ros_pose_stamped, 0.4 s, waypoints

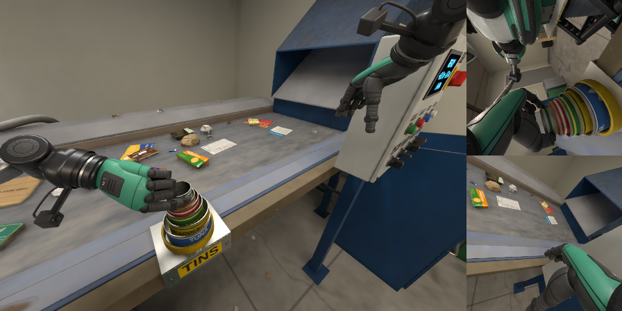R 536 -263 390, 0 0 -100, 100 0 0, 96, tips 15 -12 123, 21 106 124, 4 106 125, -13 107 122, -28 104 102. L 394 144 266, 66 -55 -52, 64 77 -1, 29, tips 15 -16 124, 15 -77 125, 6 -45 62, -10 -42 56, -22 -42 51. Base. Camera 144 6 504, 87 6 -49, 6 -100 -1
right_pose: {position: {x: 0.5359, y: -0.2629, z: 0.3896}, orientation: {x: -0.707, y: -0.707, z: 0.000, w: 0.000}}
right_gripper: {position: 0.0960}
right_thumb: {thumb_x: 0.0149, thumb_y: -0.0120, thumb_z: 0.1231}
right_index: {index_x: 0.0211, index_y: 0.1057, index_z: 0.1242}
right_middle: {middle_x: 0.0039, middle_y: 0.1062, middle_z: 0.1253}
right_ring: {ring_x: -0.0125, ring_y: 0.1067, ring_z: 0.1216}
right_little: {little_x: -0.0282, little_y: 0.1044, little_z: 0.1022}
left_pose: {position: {x: 0.3943, y: 0.1437, z: 0.2659}, orientation: {x: 0.293, y: 0.820, z: -0.170, w: 0.461}}
left_gripper: {position: 0.0295}
left_thumb: {thumb_x: 0.0150, thumb_y: -0.0162, thumb_z: 0.1242}
left_index: {index_x: 0.0150, index_y: -0.0766, index_z: 0.1253}
left_middle: {middle_x: 0.0064, middle_y: -0.0447, middle_z: 0.0623}
left_ring: {ring_x: -0.0103, ring_y: -0.0419, ring_z: 0.0562}
left_little: {little_x: -0.0218, little_y: -0.0417, little_z: 0.0511}
base: {forward: 0.0000, left: 0.0000, turn_left: 0.000}

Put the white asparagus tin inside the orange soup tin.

right_pose: {position: {x: 0.5356, y: -0.2631, z: 0.3894}, orientation: {x: -0.707, y: -0.707, z: 0.000, w: 0.000}}
left_pose: {position: {x: 0.3941, y: 0.1438, z: 0.2655}, orientation: {x: 0.293, y: 0.821, z: -0.169, w: 0.460}}
left_gripper: {position: 0.0275}
left_thumb: {thumb_x: 0.0150, thumb_y: -0.0151, thumb_z: 0.1242}
left_index: {index_x: 0.0151, index_y: -0.0776, index_z: 0.1253}
left_ring: {ring_x: -0.0105, ring_y: -0.0421, ring_z: 0.0561}
left_little: {little_x: -0.0211, little_y: -0.0407, little_z: 0.0517}
base: {forward: -0.0001, left: 0.0001, turn_left: -0.001}
